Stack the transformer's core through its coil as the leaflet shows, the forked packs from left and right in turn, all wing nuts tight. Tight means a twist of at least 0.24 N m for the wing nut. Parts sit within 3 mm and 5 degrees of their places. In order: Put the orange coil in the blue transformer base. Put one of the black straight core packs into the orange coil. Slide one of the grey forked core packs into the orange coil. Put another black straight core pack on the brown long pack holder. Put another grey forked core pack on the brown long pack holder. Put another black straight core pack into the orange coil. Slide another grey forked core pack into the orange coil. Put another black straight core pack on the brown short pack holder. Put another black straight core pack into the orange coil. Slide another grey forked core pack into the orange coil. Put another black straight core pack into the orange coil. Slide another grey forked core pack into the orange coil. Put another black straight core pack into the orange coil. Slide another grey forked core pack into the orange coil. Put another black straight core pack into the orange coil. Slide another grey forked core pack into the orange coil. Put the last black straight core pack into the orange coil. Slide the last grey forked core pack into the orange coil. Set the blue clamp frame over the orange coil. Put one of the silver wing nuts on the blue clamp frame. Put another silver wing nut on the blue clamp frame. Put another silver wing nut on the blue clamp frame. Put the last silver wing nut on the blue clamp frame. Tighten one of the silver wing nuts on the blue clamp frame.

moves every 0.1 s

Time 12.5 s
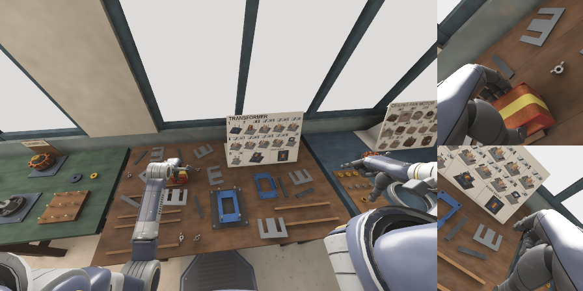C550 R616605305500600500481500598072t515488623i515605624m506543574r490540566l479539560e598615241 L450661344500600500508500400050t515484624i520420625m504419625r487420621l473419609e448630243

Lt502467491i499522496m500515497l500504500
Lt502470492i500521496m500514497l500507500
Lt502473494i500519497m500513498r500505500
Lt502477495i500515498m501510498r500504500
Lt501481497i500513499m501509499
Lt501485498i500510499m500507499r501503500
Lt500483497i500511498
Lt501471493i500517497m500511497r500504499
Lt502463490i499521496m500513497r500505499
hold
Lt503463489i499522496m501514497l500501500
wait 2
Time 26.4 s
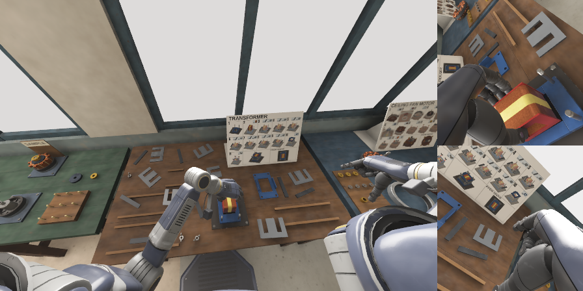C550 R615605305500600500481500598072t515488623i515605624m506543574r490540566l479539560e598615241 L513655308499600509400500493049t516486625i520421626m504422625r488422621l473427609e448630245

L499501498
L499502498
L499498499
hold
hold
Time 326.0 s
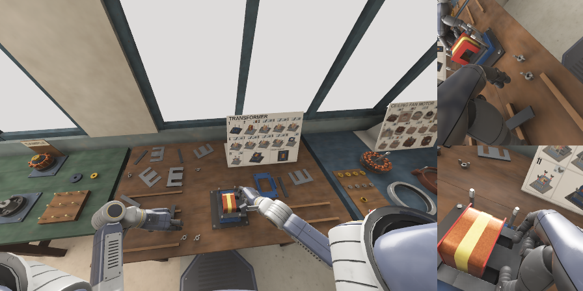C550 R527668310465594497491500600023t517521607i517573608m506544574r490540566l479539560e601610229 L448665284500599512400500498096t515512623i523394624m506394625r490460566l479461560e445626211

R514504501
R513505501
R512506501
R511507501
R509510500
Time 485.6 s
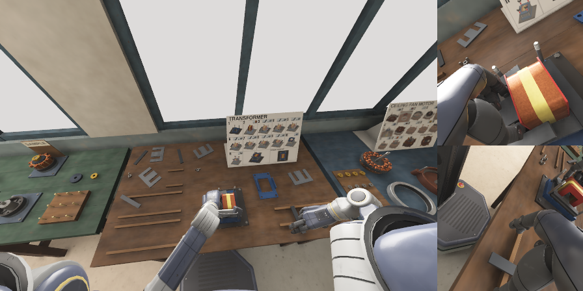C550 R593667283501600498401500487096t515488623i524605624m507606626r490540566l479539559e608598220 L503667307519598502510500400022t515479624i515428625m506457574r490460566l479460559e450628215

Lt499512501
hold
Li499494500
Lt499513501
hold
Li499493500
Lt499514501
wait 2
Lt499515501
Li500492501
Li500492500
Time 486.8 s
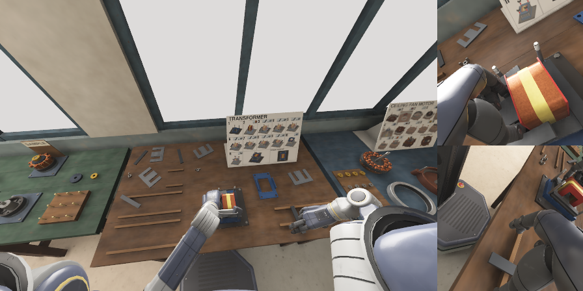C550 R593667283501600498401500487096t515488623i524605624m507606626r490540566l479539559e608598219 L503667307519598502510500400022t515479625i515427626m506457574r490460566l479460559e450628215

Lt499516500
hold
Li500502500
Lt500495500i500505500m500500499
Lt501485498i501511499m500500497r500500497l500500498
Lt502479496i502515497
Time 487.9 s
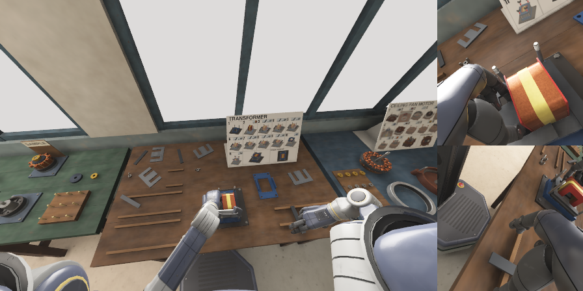C550 R593667283501600498401500487096t515488623i524605624m507606626r490540566l479539559e608598220 L503667307519598502510500400024t515480624i515425626m506457574r490460565l479461559e450628215

Lt500503500i500499500m500500501
Lt500501500i500502499
hold
hold
Lt500499500i500501500
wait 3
Lt500499500
hold
Lt501498500
hold
hold
Lt500498500
hold
Lt500498500
hold
hold
L499501500501500500500
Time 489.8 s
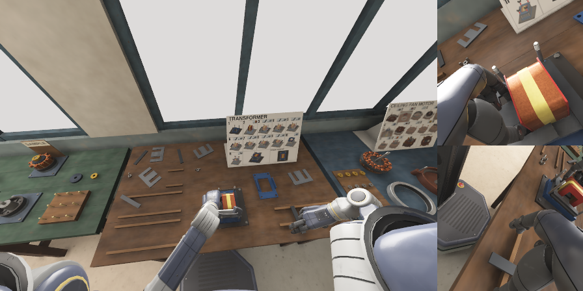C550 R593667283501600498401500487096t515488623i524605624m507606626r490540566l479539559e608598220 L503667307519598502510500400024t515480625i515426625m506457574r490460566l479460559e450628215

L500501500502500500500
L500500499504500500500
L500500498505500500500
L500500498505500501500
L500500499505500501500
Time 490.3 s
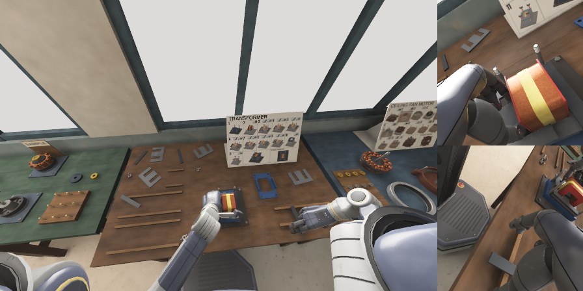C550 R593667283501600498401500487096t515488623i524605624m507606626r490540566l479539559e608598220 L503667307518598509510507401023t515479624i515426625m506457574r490460566l479460559e450627211

L500500499505500500500
L500499498504500500500
L500500498503500500500t500501500
L500501499502500500500
L499501500
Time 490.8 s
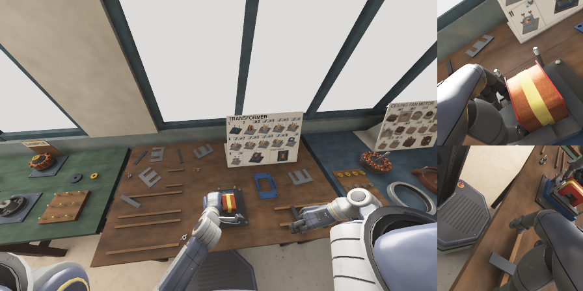C550 R593667283501600498401500487096t515488623i524605624m507606626r490540566l479539559e608598220 L503666306518597515509513401023t515480624i515426625m506457574r490460566l479460559e451625208

L499501500501500500500
hold
hold
hold
L499501499
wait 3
L499497499
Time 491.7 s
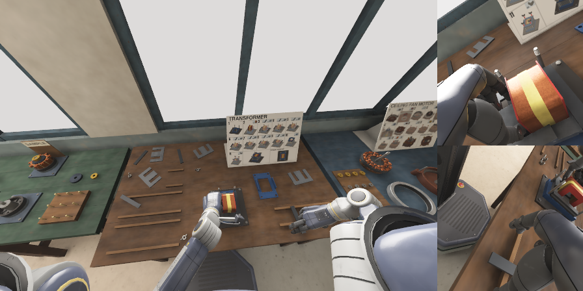C550 R593667283501600498401500487096t515488623i524605624m507606626r490540566l479539559e608598220 L503666307518597516509514401024t515480624i515426625m506457574r490460566l479460559e451625208

L499493499499500500500
L498494500494499499500
L495497501489499499500
L492500501490500499500
L488501500494500499500
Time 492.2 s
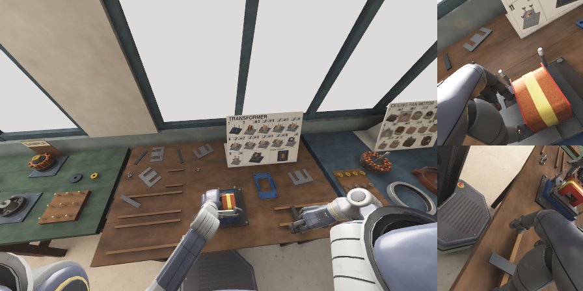C550 R593667283501600498401500487096t515488623i524605624m507606626r490540566l479539559e608598220 L501664306519598504510502401024t515480624i515426625m506457574r490460566l479460559e450627213

L486501498
L485502497
L484502497
L483502498
L485505498
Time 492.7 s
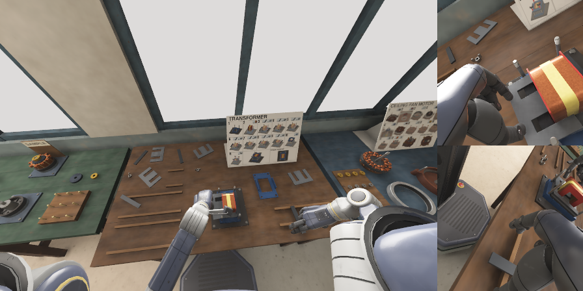C550 R593667283501600498401500487096t515488623i524605624m507606626r490540566l479539559e608598220 L493664306519598502511500401024t515480624i515426625m506457574r490460566l479460559e452625208

L487507499
L492510499
L498512498
L500510499
L500507500
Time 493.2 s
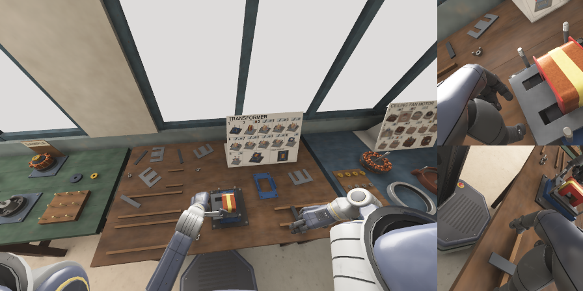C550 R593667283501600498401500487096t515488623i524605624m507606626r490540566l479539559e608598220 L490669305519598502510500401024t515480624i515426625m506457574r490460566l479460559e453624205

L499504500
hold
hold
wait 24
L500501500
L501501500500501500500
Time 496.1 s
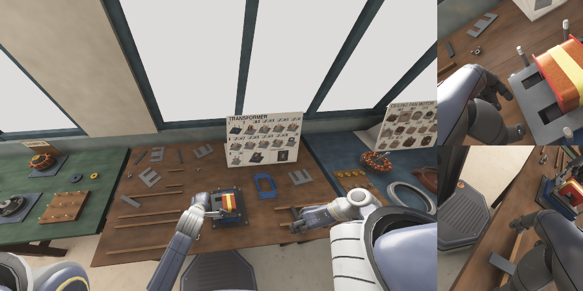C550 R593667283501600498401500487096t515488623i524605624m507606626r490540566l479539559e608598220 L491670305519598502511500401024t515480624i515426625m506457574r490460566l479460559e453624205

L502500500500502500500
L503500500500502500500
L504500501
L504501501500501500500
L505501500i500501500
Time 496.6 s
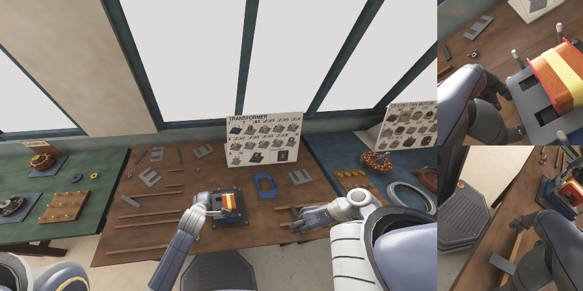C550 R593667283501600498401500487096t515488623i524605624m507606626r490540566l479539559e608598220 L493670306519598501508500400024t515480624i515426625m506457574r490460566l479460559e452625207

L505500499
L505500500
L505501500
L505501499i500501500
L504501499
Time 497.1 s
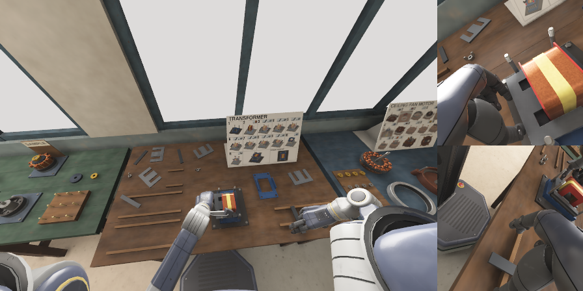C550 R593667283501600498401500487096t515488623i524605624m507606626r490540566l479539559e608598220 L496669306519598501508500400024t515480624i515426625m506457574r490460566l479460559e452626209

L505501500i500502500
L505501500
L504501500
L504501500
L504501500
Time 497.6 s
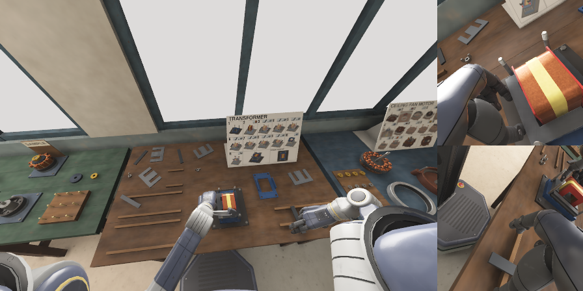C550 R593667283501600498401500487096t515488623i524605624m507606626r490540566l479539559e608598220 L499670306519598501508500400023t515480624i515427625m506457574r490460566l479460559e451626211

L503501500i501501500
L502501499
L501501499
hold
hold
hold
Lt501500500i499500500
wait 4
Li501500500
hold
Lt502500500
hold
hold
hold
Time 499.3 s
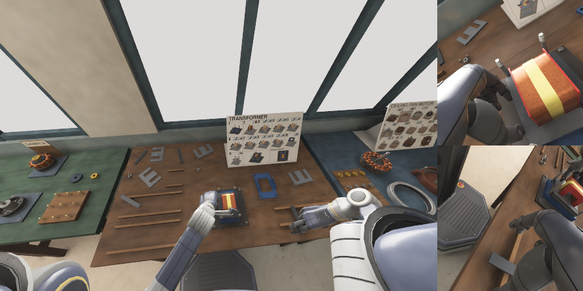C550 R593667283501600498401500487096t515488623i524605624m507606626r490540566l479539559e608598220 L500670306519598501508500400023t515480624i514426625m506457574r490460566l479460559e451627212

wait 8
Lt502501500
Li499500500
hold
hold
hold
L494498499t503500500
L489495498i501500500
L487494498t501500500
L488495499t498500500
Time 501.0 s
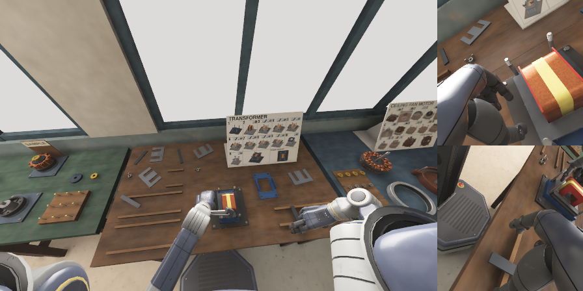C550 R593667283501600498401500487096t515488623i524605624m507606626r490540566l479539559e608598220 L495667306519598501508500400024t517480624i515426625m506457574r490460566l479460559e451626209

L492497499
hold
hold
hold
L487500501t500499500i500502500
L473498502t500498500
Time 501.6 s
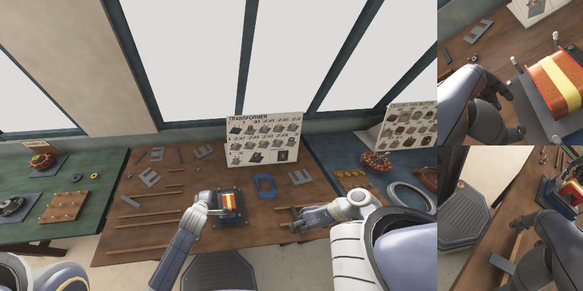C550 R593667283501600498401500487096t515488623i524605624m507606626r490540566l479539559e608598220 L492667306519598501508500400023t515480624i515427625m506457574r490460566l479460559e452625208

L463495502t500493499i500507499m500500498r500499499l500500499
L456494502t500499500i500502500m500499500r500499500l500500501
L452494502t500493499i500507499m500500499r500500499l500500499
L451494502t500500501i500499500m500500501r500500501l500500501
L450494502t500496499i500505499m500501500r499500500l501500500
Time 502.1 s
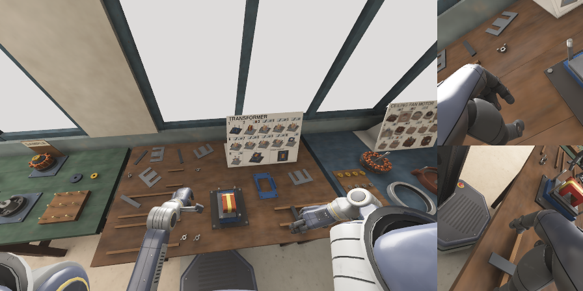C550 R593667283501600498401500487096t515488623i524605624m507606626r490540566l479539559e608598220 L469663308519598501508500400014t515474624i516433625m506457573r490460565l478460559e455623204

L450494501t499502501i499497501m500500501r500500501
L452495501500501501500
L453497502500503501500
L454500504500506502500t500501500
L453502505501509504500
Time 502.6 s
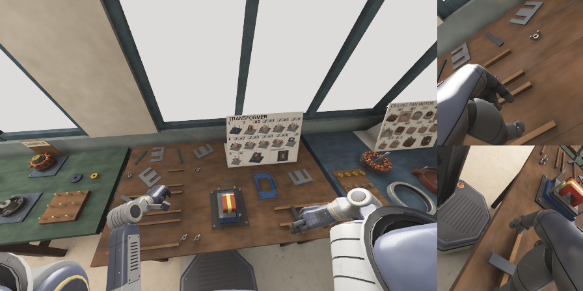C550 R593667283501600498401500487096t515488623i524605624m507606626r490540566l479539559e608598220 L443660309518598501503500400018t515476625i515430626m506457574r490460566l479460559e456626211

L453505507501510504500
L453505508501511504500
L453505508501511504500
L453505508500510504500
L452505507500510504500
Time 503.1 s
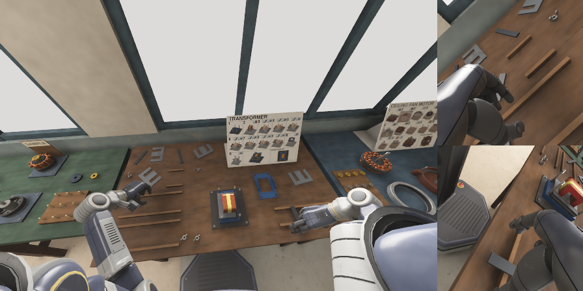C550 R593667283501600498401500487096t515488623i524605624m507606626r490540566l479539559e608598219 L417661314511599500483501401018t515476624i515430626m506457574r490460566l479460559e451631232

L452505506501511505500
L453505507501511505500
L454505507501510504500
L457502506501509504500
L462501504500508504500
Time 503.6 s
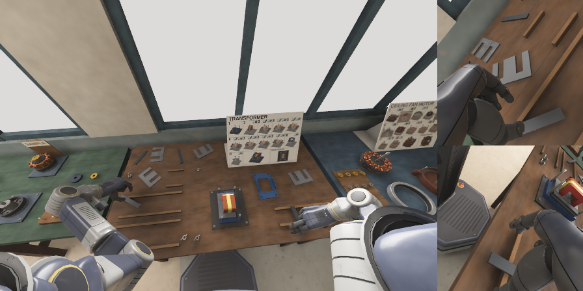C550 R593667283501600498401500487096t515488623i524605624m507606626r490540566l479539559e608598219 L391663318503600500464501407018t515476624i515430626m506457574r490460566l479460559e439628254

L471501503500506503500
L481501503501504502500
L491501501500503501500
L497500500500501501500
hold
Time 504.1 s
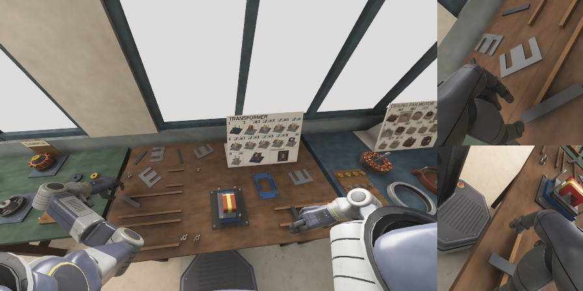C550 R593667283501600498401500487096t515488623i524605624m507606626r490540566l479539559e608598219 L382663319500600500457500410018t515476624i515430626m506457574r490460566l479460559e432625260

hold
hold
hold
L501501499
hold
hold
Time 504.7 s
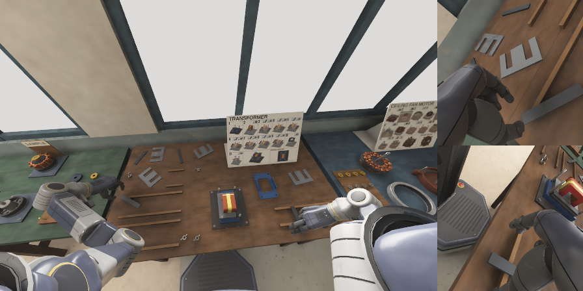C550 R593667283501600498401500487096t515488623i524605624m507606626r490540566l479539559e608598219 L383663319500600500457500410018t515476624i515430626m506457574r490460566l479460559e432625260

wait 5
Ri499500500m500498500
Ri497500500m498481498
Ri494500499m498451483
Ri493500499m499443459
Rm501461454
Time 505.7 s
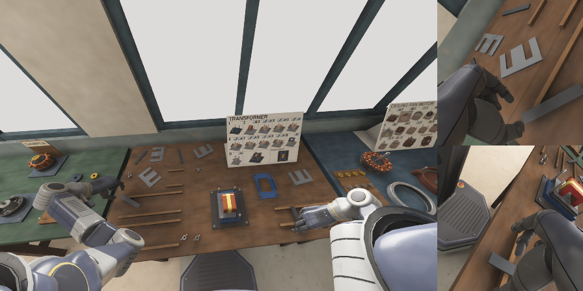C550 R593667283501600498401500487073t515488623i517602625m505550597r490540566l479539559e608598219 L382663319500600500457500410018t515476624i515430626m506457574r490460566l479460559e432625260

Ri497503499m501485468
hold
Rm501499495
hold
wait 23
Rt500504501i500498500
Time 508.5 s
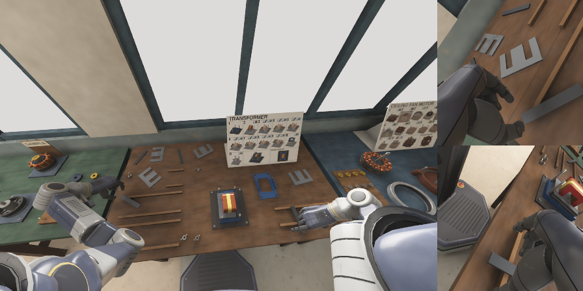C550 R593667283501600498401500487071t515488623i515604624m507543574r490540566l479539559e608598219 L382663319500600500457500410018t515476624i515430626m506457574r490460566l479460559e432625260

R500502499t500516501i500490501
R500504498501500500500t500517502i500488501
R501506498t500514501i500490500
R501506498501500500500t500513500i500490499
R500506499t500512500i500489500
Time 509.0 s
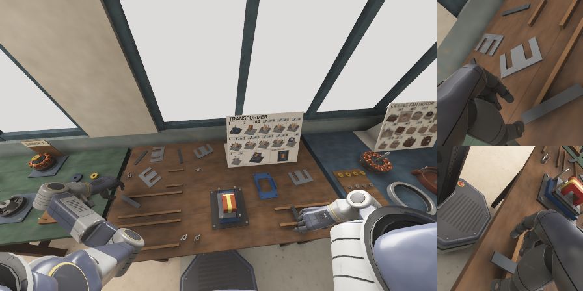C550 R594669283501600499401501487043t515508625i515589625m507543574r490540566l479539559e608599219 L382663319500600500457500410018t515476624i515430626m506457574r490460566l479460559e432625260

R500506499501500501500t500511500i500488500
R500506499502500501500t500510500i500487500
R500507499t500509500i500489500
R500507499t500502499i500496499
R500506499t500499500i500499500
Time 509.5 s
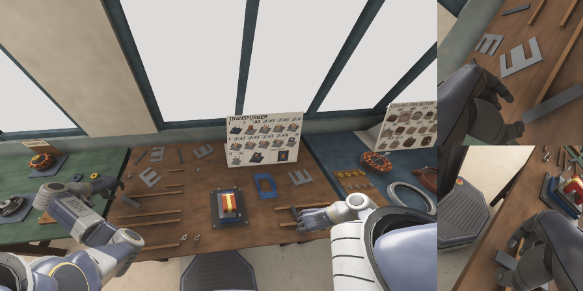C550 R594672283500600501401500487020t515522625i515572625m507543574r490540566l479539559e606600219 L382663319500600500457500410018t515476624i515430626m506457574r490460566l479460559e432625260

R500506499t500500499i500498500
R500506498t500505499i500494499m500500499r500500499l500500499
R500506498t500501500i500499500m500501500r499500500l500500501
R500505499t500504500i500497500r500500499l500500499
Rt500500501i500501501r500500501l500500501
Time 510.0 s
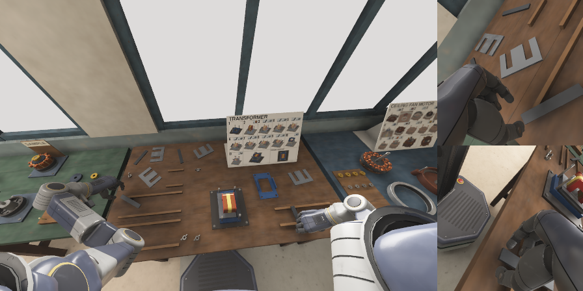C550 R594675282500600501401500487018t515523624i515570625m507544574r490540565l479539559e606601219 L382663319500600500457500410018t515476624i515430626m506457574r490460566l479460559e432625260

Rt500502500i500498500l501500500
Rt500499500i500501500l500500501
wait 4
R500500499
hold
R500500499
hold
hold
Rt500503500i500497500
Rt500504500i500496500
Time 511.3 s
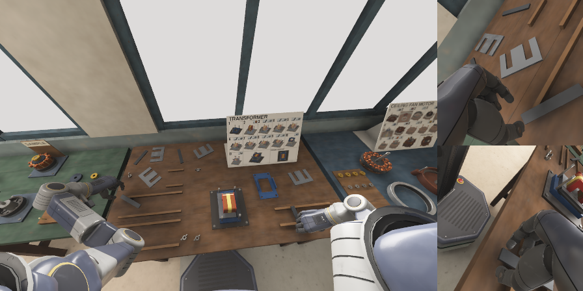C550 R594675282500600501401500487016t515525624i515568625m507544574r490540566l478539560e606601219 L382663319500600500457500410018t515476624i515430626m506457574r490460566l479460559e432625260

Rt500504500i500496500
Rt500504500i500496500
Rt500503500i500496500
Rt500503500i500496500
Rt500503500i500495500
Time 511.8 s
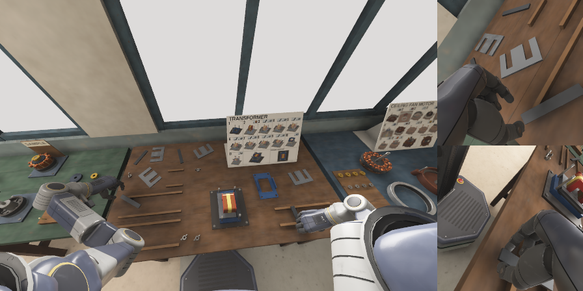C550 R594675282500600501401500487008t515530624i516563626m507544574r490540566l478539560e606601219 L382663319500600500457500410018t515476624i515430626m506457574r490460566l479460559e432625260

Rt499503500i500495500
Rt500501500i500498499
Rt500506499i501494498m500500499r500500498l500500499
Rt501511497i502490496m500500497r500500497l501500497
Rt501513496i502488496
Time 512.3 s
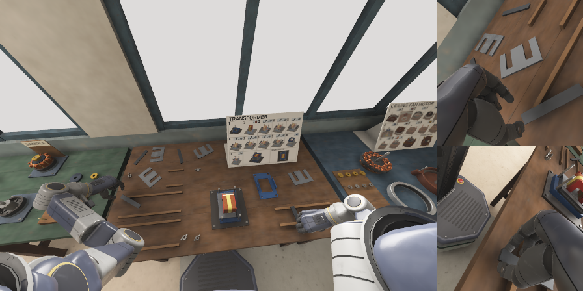C550 R594675282500600501401500487006t515531624i516561625m507544572r490540564l479539558e606601219 L382663319500600500457500410018t515476624i515430626m506457574r490460566l479460559e432625260

Rt501513496i502487496m500500497r500500497l501501497
R500500499m500500497r500500497l501500497
R500497499m500500497
R500493500m500500497r500500497l500500498
R500490501
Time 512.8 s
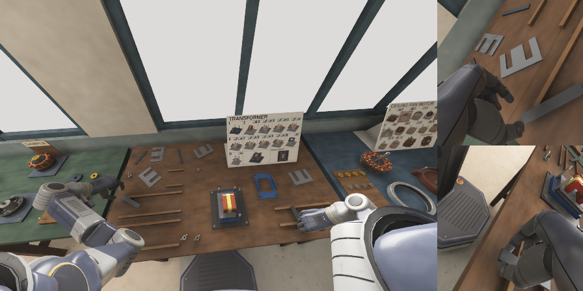C550 R594673283500600501401500487006t515532624i516560625m507544568r490540560l479540554e606600219 L382663319500600500457500410018t515476624i515430626m506457574r490460566l479460559e432625260

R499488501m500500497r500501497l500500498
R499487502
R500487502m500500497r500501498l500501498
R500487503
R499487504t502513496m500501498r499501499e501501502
